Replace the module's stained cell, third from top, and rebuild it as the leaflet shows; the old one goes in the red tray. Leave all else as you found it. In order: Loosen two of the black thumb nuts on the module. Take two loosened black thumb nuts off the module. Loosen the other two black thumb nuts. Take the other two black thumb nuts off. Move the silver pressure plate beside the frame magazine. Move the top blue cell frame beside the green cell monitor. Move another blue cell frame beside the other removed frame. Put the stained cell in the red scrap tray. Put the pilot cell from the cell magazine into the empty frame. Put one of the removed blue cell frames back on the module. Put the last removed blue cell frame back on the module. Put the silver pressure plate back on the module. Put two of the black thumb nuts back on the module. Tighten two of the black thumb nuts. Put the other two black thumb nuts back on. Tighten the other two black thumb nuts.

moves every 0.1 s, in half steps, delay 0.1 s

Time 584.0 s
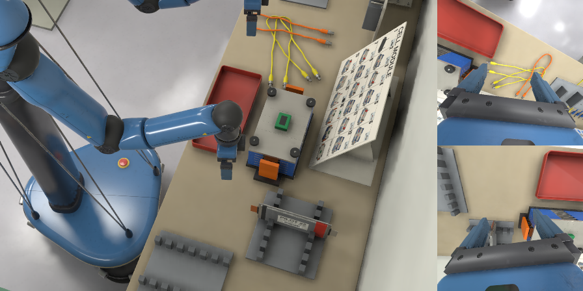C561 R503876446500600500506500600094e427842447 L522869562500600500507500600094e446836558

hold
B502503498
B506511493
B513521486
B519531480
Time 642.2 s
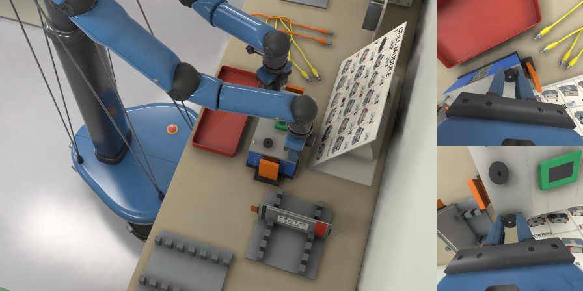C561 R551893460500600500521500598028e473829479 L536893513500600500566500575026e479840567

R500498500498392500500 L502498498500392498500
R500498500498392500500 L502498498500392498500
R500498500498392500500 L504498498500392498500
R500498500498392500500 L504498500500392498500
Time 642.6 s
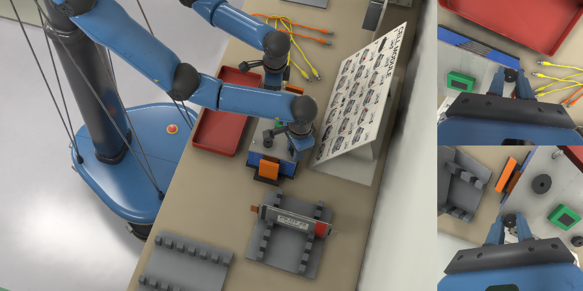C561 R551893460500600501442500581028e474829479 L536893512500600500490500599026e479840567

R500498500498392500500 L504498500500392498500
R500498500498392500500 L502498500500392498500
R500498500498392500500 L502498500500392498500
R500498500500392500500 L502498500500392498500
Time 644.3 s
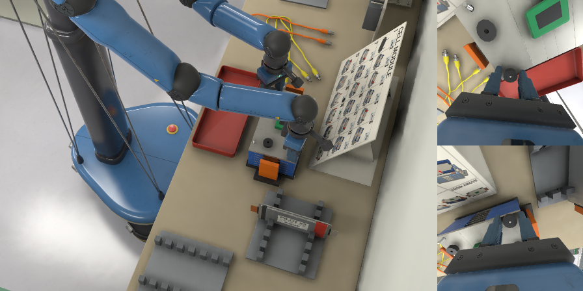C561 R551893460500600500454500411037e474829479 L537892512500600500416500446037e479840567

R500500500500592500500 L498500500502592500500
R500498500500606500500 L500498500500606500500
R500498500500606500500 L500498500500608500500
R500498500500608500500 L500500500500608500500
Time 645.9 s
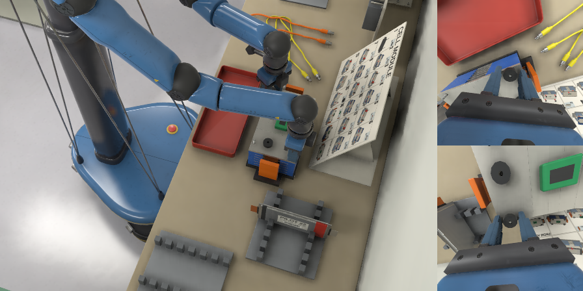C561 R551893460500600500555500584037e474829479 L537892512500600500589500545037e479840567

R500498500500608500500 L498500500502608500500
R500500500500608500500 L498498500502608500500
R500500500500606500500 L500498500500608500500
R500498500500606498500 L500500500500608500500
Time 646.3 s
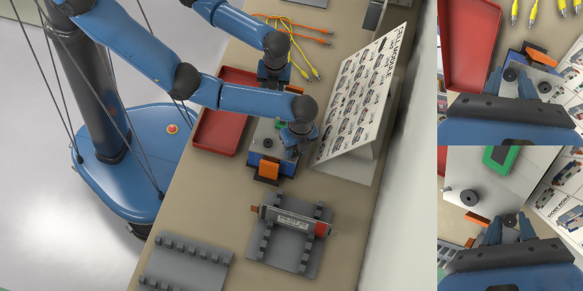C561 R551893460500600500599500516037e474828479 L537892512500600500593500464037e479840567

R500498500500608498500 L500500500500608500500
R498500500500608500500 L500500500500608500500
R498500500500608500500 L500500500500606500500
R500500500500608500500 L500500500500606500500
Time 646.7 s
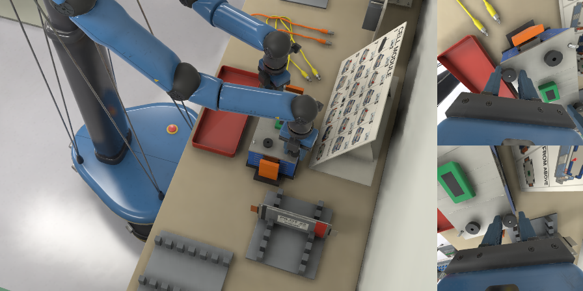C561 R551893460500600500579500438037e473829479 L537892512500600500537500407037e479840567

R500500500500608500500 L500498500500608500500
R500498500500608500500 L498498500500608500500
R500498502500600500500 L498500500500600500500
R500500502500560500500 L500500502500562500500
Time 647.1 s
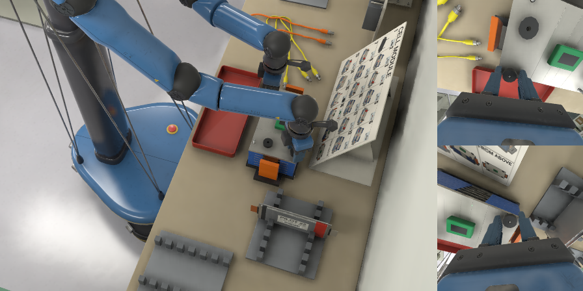C561 R551893460500600500509500400037e474828479 L537892512500600500459500409037e479840567

R498500500500520500500 L500498502500520500500
hold
R500500500500500500463 L500500500500500500463
R500500500
hold
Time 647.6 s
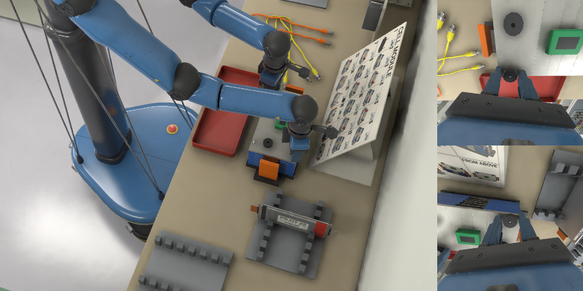C561 R551893460500600500500500400037e474828479 L537892512500600500450500413037e479840567

hold
hold
hold
hold
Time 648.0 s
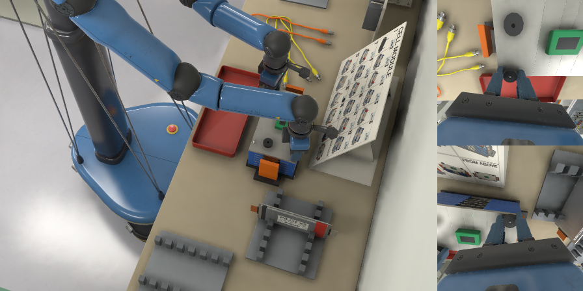C561 R551893460500600500500500400027e474828479 L537892512500600500450500413028e479840567

hold
R500498500500492498500 L498500500500492500500
R500498500500454498500 L498500500500454500500
R500498500500414500500 L498500500500414500500
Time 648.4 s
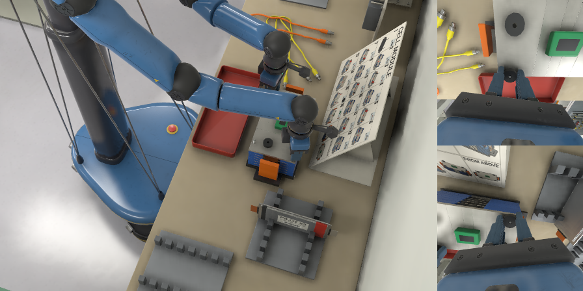C561 R551893460500600500516500401027e473829479 L537892512500600500465500407028e479840567

R500498500500396500500 L498500500500396500500
R500498500500392500500 L498500500500392500500
R500498500500392500500 L498500500500392500500
R500498500500392500500 L498498498500392500500
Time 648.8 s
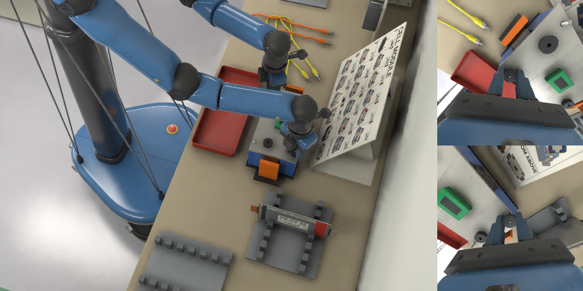C561 R551893460500600500583500444027e474829479 L537892512500600500544500410028e479840567

R500498500500392500500 L500498498500392500500
R500498500500392500500 L500498498500392500500
R500498500500392500500 L500498498500392500500
R500498500500392500500 L500498498500392500500
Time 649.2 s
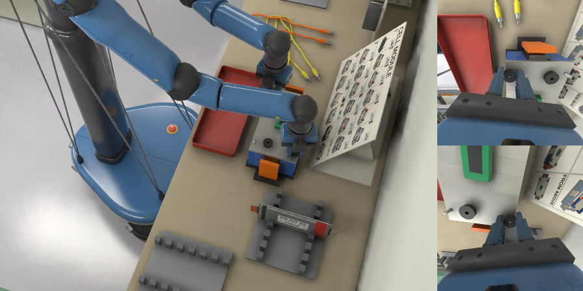C561 R551893460500600500597500523027e473829479 L537892513500600500596500471028e479840567

R500498500500392500500 L500498498500392500500
R500498500500392500500 L500498498500394500500
R500498500500392500500 L502498498500392500500
R500498500500392500500 L502498498500392500500
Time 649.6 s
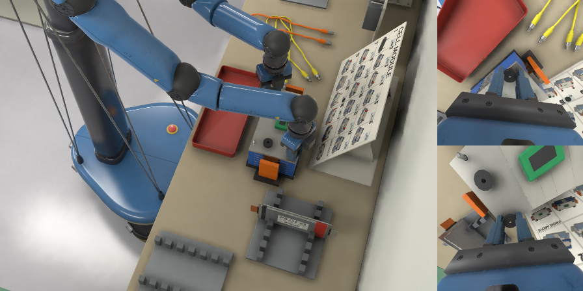C561 R551893460500600500549500587027e473829479 L536892513500600500586500551028e479840567

R500498500500392500500 L502498498500392500500
R500498500500392500500 L502498498500392500500
R500498500500392500500 L502498498500392498500
R500498500500392500500 L502498498500392498500
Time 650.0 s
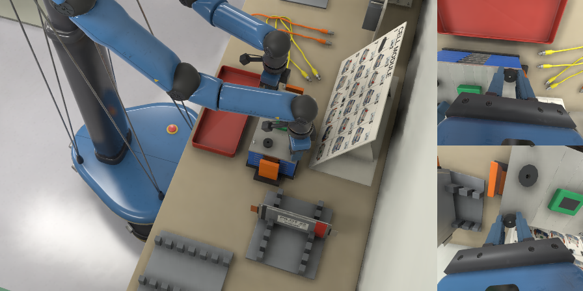C561 R551893460500600500469500595027e473829479 L536892512500600500520500598028e479840567

R500498500500392500500 L502498500500392500500
R500498500500392500500 L502498500502392500500
R500498500500394500500 L502498500502392498500
R500498500500392500500 L502498500502392498500
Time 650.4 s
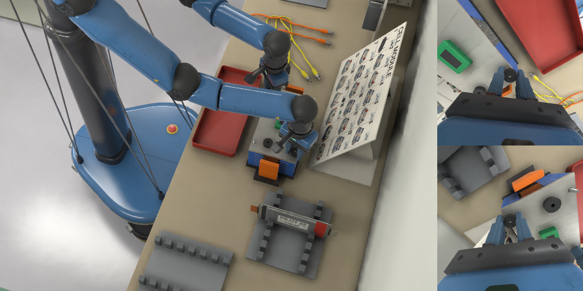C561 R551893460500600500409500541027e474829479 L536892512500600500441500581028e479840567

R500498500500392500500 L502498500500392500500
R500498500500392500500 L502498500500392500500
R500498500500392500500 L502498502500392500500
R500498500500392500500 L502498502500392500500
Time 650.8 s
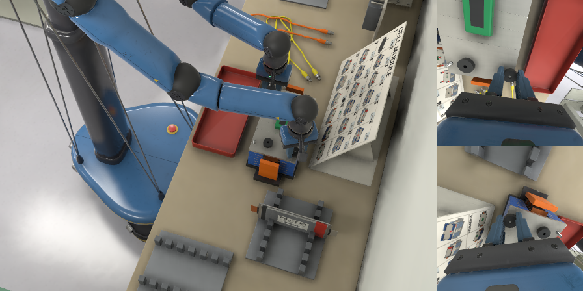C561 R551892460500600500408500460027e474829479 L536892512500600500401500512028e479840567

R500498500500394500500 L500498502500392500500
R500498500500400500514 L500498502500400500515
R500498500500438500510 L500498502502440500509
R500498500500478500500 L500498500502480500500
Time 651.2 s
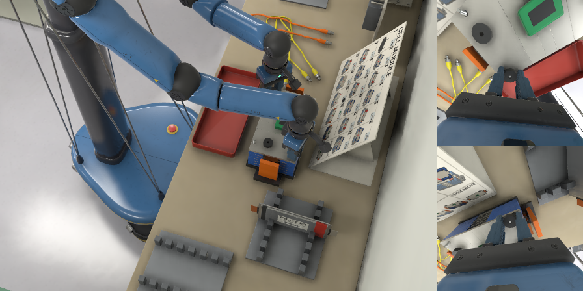C561 R551892460500600500453500412027e474829479 L537892512500600500415500447032e479840567

L500498500500496500500
hold
hold
hold
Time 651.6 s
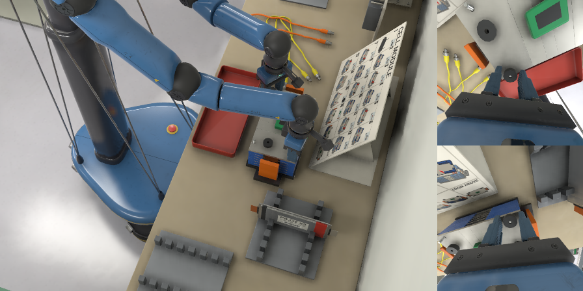C561 R551892460500600500455500411037e474828479 L537892512500600500416500446037e479840567

hold
R498500500500546500500 L498500500500546500500
R498500500500592500500 L498500500500592500500
R500498500500606500500 L500500500500606500500
R500498500500608500500 L500500500500608500500
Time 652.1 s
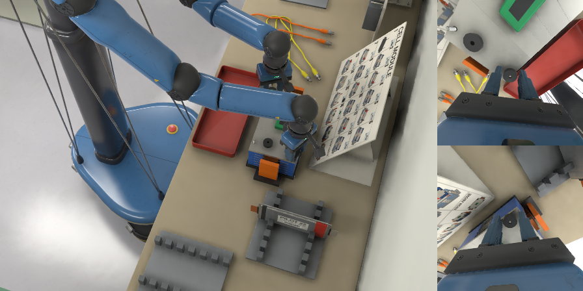C561 R551892460500600500415500448037e474828479 L537892512500600500400500498037e479840567

R500500502500608500500 L500500500500608500500
R498500502500608500500 L500500500500608500500
R498500500500608500500 L500498500500608500500
R500500500500608500500 L500498500500608500500
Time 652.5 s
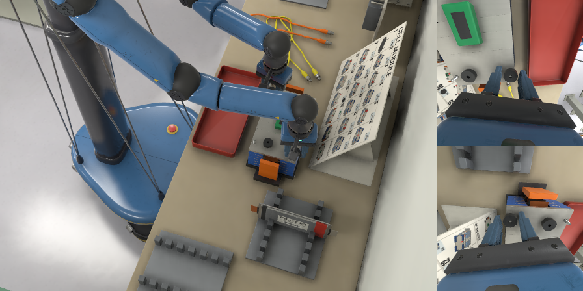C561 R551892460500600500404500528037e473829479 L537892512500600500431500573037e479840567

R500498500500608500500 L498500500500606502500
R500498500500608500500 L498500500500608502500
R500500500500608500500 L500500500500608500500
R500500500500606500500 L500500500500608500500
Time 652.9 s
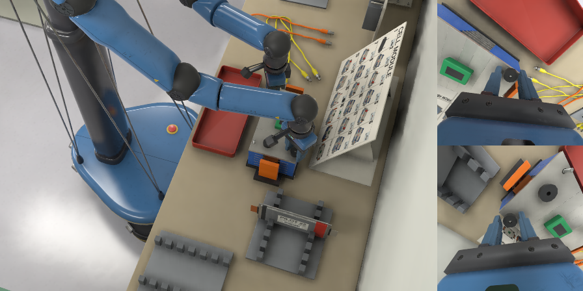C561 R551892460500600500456500590037e473829479 L537892512500600500507500600037e479840567

R500498500500608500500 L500500500500608500500
R498498500500608500500 L500498500500608500500
R498500500500606500500 L500498502500608500500
R500500500500608500500 L500500502500608500500
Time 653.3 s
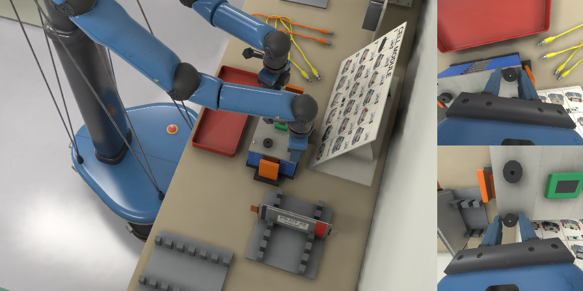C561 R551892460500600500536500593037e473829479 L537892512500600500578500562037e479840567

R500498500500608500500 L498500500500606500500
R500500500500608498500 L498500500500606500500
R500500500500608498500 L500500500500608500500
R500498500500608500500 L500500500500608500500
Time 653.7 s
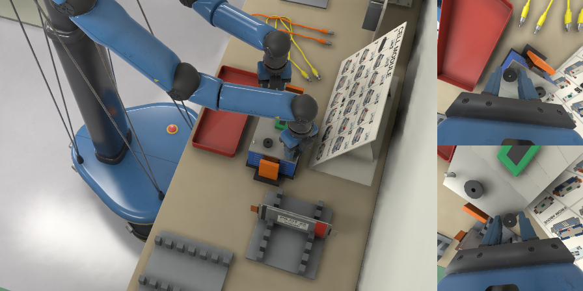C561 R551892460500600500593500536037e473829479 L537892512500600500599500484037e479840567

R500498500500606500500 L500498500500608500500
R498500500500606500500 L500498500500608500500
R498500500500608500500 L500500500500606500500
R500500500500608498500 L500500500500608500500
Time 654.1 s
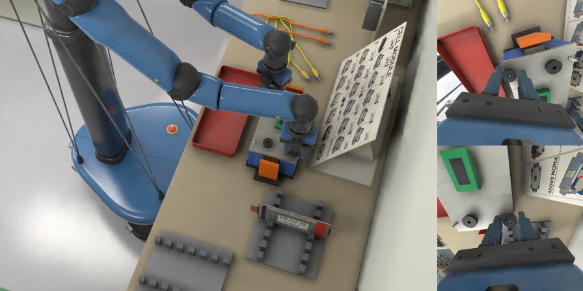C561 R551892460500600500590500455037e474829479 L537892512500600500555500417037e479840567

R500500500500608498500 L500500500500608500500
R500500500502608500500 L498500500500608500500
R500498500502608500500 L498500500500608500500
R500498500500600500500 L500500500500600500500
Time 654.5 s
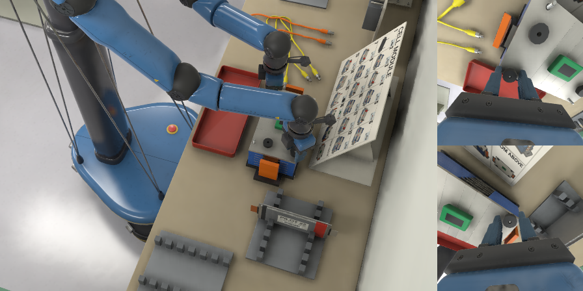C561 R551892460500600500527500404037e474828479 L537892512500600500476500403037e479840567

R498500502498560500500 L500498500500560500500
R500500502500520500500 L500498500500520500500
hold
R500498500500500500463 L500500500498500500463
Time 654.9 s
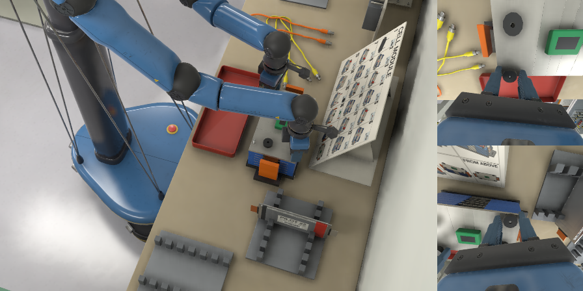C561 R551892460500600500500500400037e474828479 L537892512500600501450500413037e479840567

hold
hold
hold
hold
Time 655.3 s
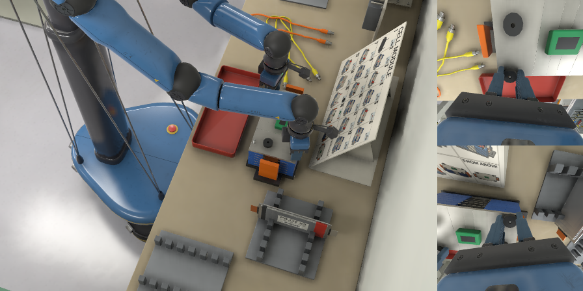C561 R551892460500600500500500400027e474828479 L537892512500600500450500413027e479840567

hold
R498500500500492500500 L498500500500492500500
R498500500500454500500 L498500500500454500500
R498500500500414500500 L498498500500414500500
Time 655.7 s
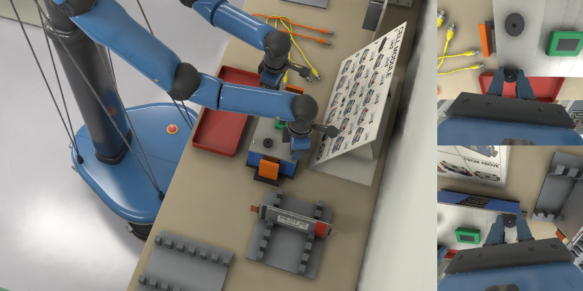C561 R551892460500600500516500401027e474829479 L537892512500600500464500407027e479840567

R500500500500396500500 L498498500500396500500
R500500500500392500500 L498498500500392500500
R500500500500392500500 L498498500500392500500
R500500500500392500500 L498498498500392500500
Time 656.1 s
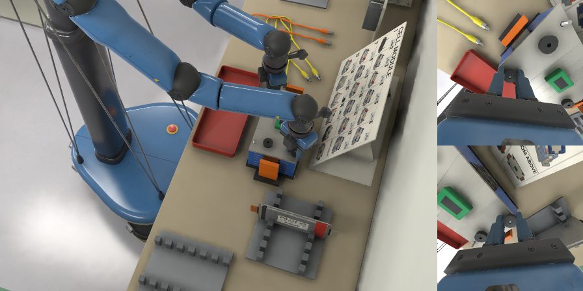C561 R551892460500600500582500443027e473829479 L537892512500600500543500410027e479840567

R500500500500392500500 L500498498500392500500
R500500500500392500500 L500498498500392500500
R500500500500392500500 L500498498500392500500
R500500500500392500500 L500498498500392500500
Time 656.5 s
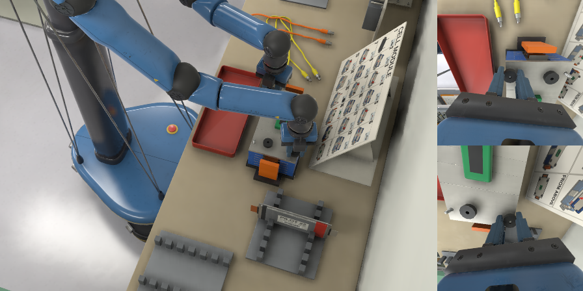C561 R551892460500600500597500523027e473829479 L537892513500600500596500471027e479840567

R500500500500394500500 L500498498500394500500
R500500500500392500500 L500498498500392500500
R500500500500392500500 L502498498500392500500
R500498500500392500500 L502498498500394500500
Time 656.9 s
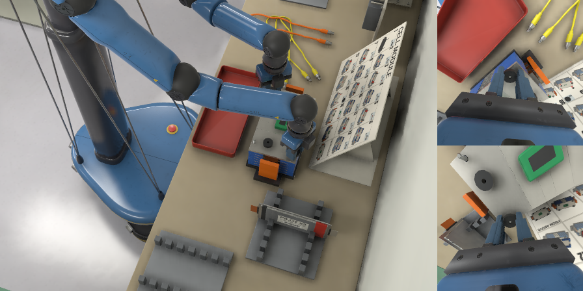C561 R551892460500600500549500587027e473829479 L536892513500600500586500551027e479840567

R502498500498392500500 L502498498500392500500
R502498500498394500500 L502498498500392500500
R502498500500392500500 L502498498500392500500
R502498500500392500500 L502498498500392500500
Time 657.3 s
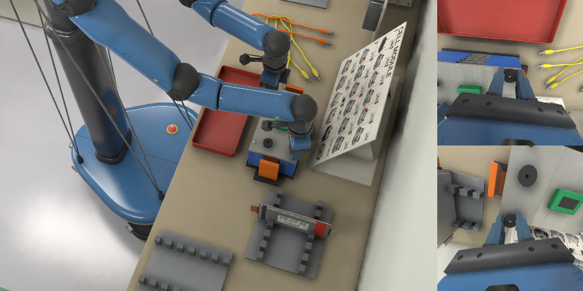C561 R551892460500600500469500595027e473829479 L536892512500600500521500598027e479840567

R500498500498392500500 L502498498500392498500
R500498500500392500500 L502498500500392498500
R500498500500392500500 L502498500500392500500
R500498502500394500500 L502498500500392500500
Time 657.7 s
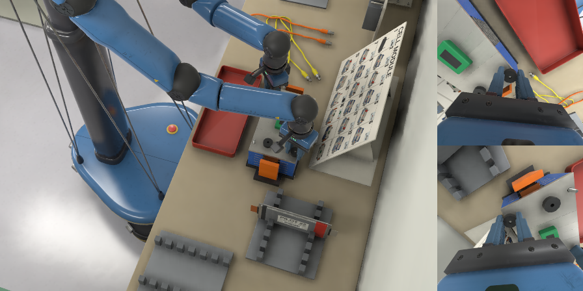C561 R551892460500600500409500541027e473829479 L536892512500600500442500581027e479840567

R500498502500392500500 L502498500500392498500
R500498502500392500500 L502498500500392498500
R500498502500392500500 L502498502500392500500
R500498502500392500500 L502498502500392500500
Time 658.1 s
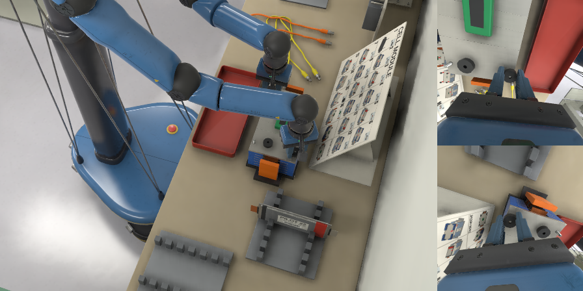C561 R551892460500600500408500461027e474829479 L536892512499600500401499512027e479840567

R500498500500392500500 L500498502500392498500
R500498500500400500514 L500498502500400498515
R500498500500438500510 L500498502500440500510
L500498502502480500500
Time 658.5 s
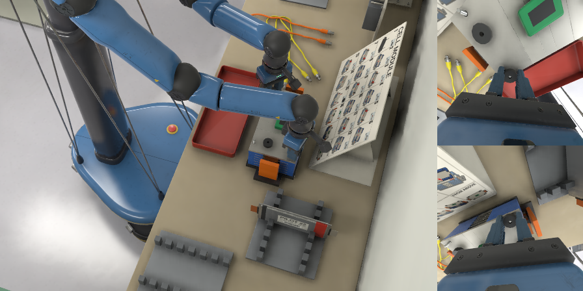C561 R551892460500600500453500412027e474828479 L537892512500600499415500447027e479840567

hold
R498498500500500500500
hold
hold
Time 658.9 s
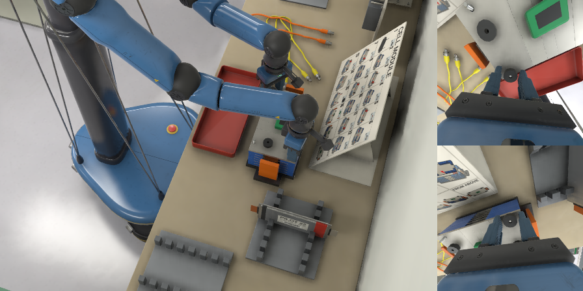C561 R551892460500600500454500411037e474829479 L537892512500600500416500446037e479840567

R500500500
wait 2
R500500500500546500500 L500500500500546500500
R500500500500592500500 L500500500500592500500
R500500500500606500500 L500498500500606500500
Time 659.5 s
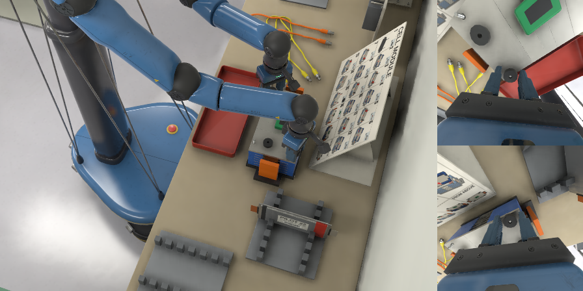C561 R551892460500600500427500432037e474828479 L537892512500600500402500478037e479840567

R500500500500608500500 L498498500500606500500
R498498500500608500500 L498500500500606500500
R498498502500606500500 L500500500500608500500
R500500502500606500500 L500500500500608500500
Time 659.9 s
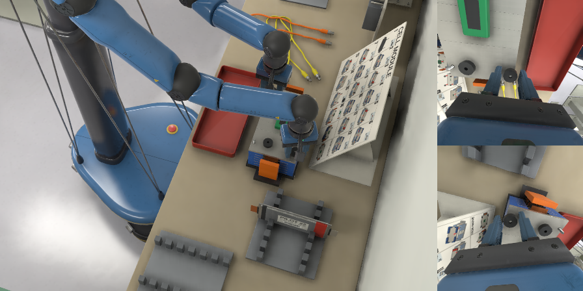C561 R551892460500600500400500508037e473829479 L537892512501600500418500557037e479840567

R500500500500608500500 L500500500500608502500
R500500500500608500500 L500498500500608502500
R500500500500608500500 L500498500500608500500
R500500500500608500500 L500500500500606500500
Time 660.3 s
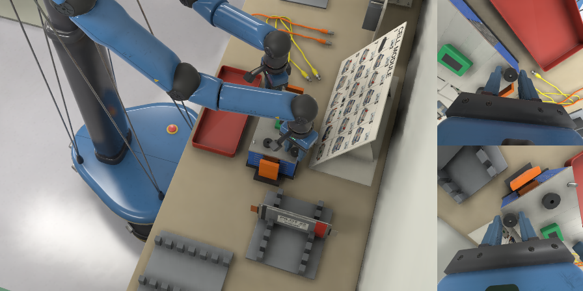C561 R551892460500600500439500579037e473829479 L537892512500600500487500599037e479840567

R498498500500608500500 L498500500500606500500
R498498500500608500500 L498498500500608500500
R500500500500606500500 L500500500500608500500
R500500500500608500500 L500500500500608500500
